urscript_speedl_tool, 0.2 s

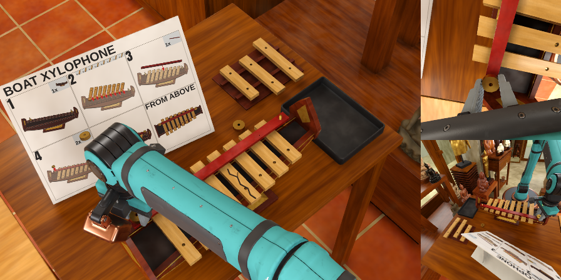R -201 1001 511, -1 100 -1, 90 1 -44, 27. Camera 1140, -4 82 57, 100 5 0

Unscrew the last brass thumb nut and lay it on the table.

speedl(in_tool([0.002, 0.001, -0.005, -0.01, -0.01, -2.06]), a=5)
rq_move(210)
